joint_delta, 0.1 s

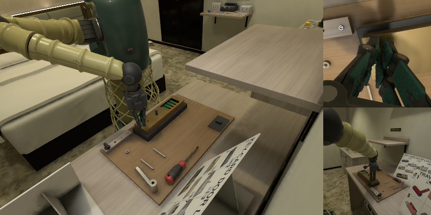R joints 114 38 56 111 -79 -66 -111, 688 -134 84, 0 0 -100, 6 100 0, 8. Torso joints 604. Base. Camera 1304 -265 620, -74 29 -61, 42 90 -9

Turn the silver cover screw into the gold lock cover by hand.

R507488487497508513754492 T502 B500500500
